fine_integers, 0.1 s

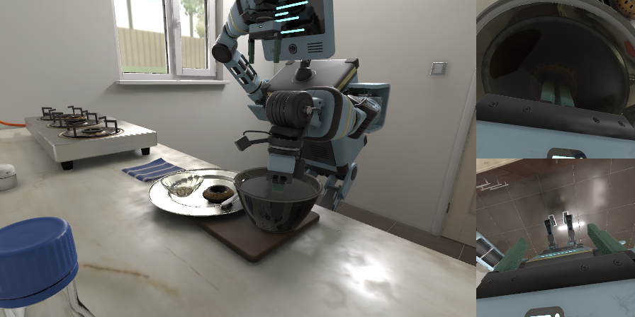R 364 -28 363, 0 0 -100, 0 -100 0, 110. L 739 354 37, 16 3 -99, -81 -56 -15, 5. Camera 1132 652 299, -66 -69 -29, -73 69 2
36427,-2803,36317,-31410,16,2,11000,73864,35360,3730,-26837,14107,-1942,525

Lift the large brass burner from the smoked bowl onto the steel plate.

36416,-2797,36320,-31409,9,-1,11000,73860,35342,3771,-26828,14113,-1949,1200
